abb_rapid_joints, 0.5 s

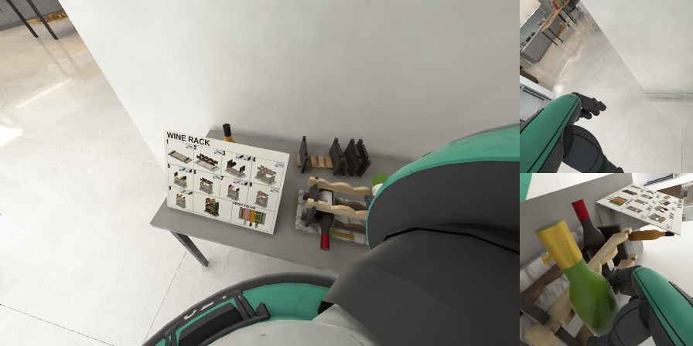R joints -46 0 64 129 75 -74 -112, 153 -499 175, 35 -48 -81, 62 76 -17, 72, tips 15 3 124, 24 90 126, 7 90 126, -10 40 62, -22 40 56. L joints 71 49 -16 97 57 -114 17, 484 356 567, 0 0 -100, -100 0 0, 96, tips 15 12 123, 21 -106 124, 4 -106 125, -13 -107 122, -28 -104 102. Torso joints 365. Base. Head -27 50. Camera 80 -35 657, 55 -29 -78, -45 -89 1
T_ROB_R: MoveAbsJ [-46.5,0.4,63.7,129.3,75.3,-73.7,-111.7], vmax, fine, tool0;
T_ROB_R: g_MoveTo 71.7;
T_ROB_R: Set_thumb [14.6,2.9,124.4];
T_ROB_R: Set_index [24.2,89.6,125.5];
T_ROB_R: Set_middle [6.6,89.7,125.5];
T_ROB_R: Set_ring [-10.1,40.1,61.7];
T_ROB_R: Set_little [-21.6,39.7,55.9];
T_ROB_L: MoveAbsJ [70.9,49.3,-15.7,97.0,56.6,-114.1,17.1], vmax, fine, tool0;
T_ROB_L: g_MoveTo 96.0;
T_ROB_L: Set_thumb [15.0,12.0,123.1];
T_ROB_L: Set_index [21.1,-105.7,124.2];
T_ROB_L: Set_middle [4.0,-106.2,125.3];
T_ROB_L: Set_ring [-12.6,-106.9,121.5];
T_ROB_L: Set_little [-28.2,-104.4,102.2];
Set_torso [364.9];
Set_base [0.0,0.0,0.0];
Set_head [-26.9,50.0];

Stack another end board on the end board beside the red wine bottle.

T_ROB_R: MoveAbsJ [-47.3,4.2,68.0,135.1,78.0,-77.7,-103.2], vmax, fine, tool0;
T_ROB_R: g_MoveTo 67.5;
T_ROB_R: Set_thumb [14.8,6.9,124.4];
T_ROB_R: Set_index [24.2,87.1,125.5];
T_ROB_R: Set_middle [6.6,86.6,125.5];
T_ROB_R: Set_ring [-10.1,39.7,65.4];
T_ROB_R: Set_little [-21.0,39.3,59.3];
T_ROB_L: MoveAbsJ [71.0,49.2,-15.8,97.0,56.5,-114.1,17.2], vmax, fine, tool0;
Set_head [-26.8,50.0];
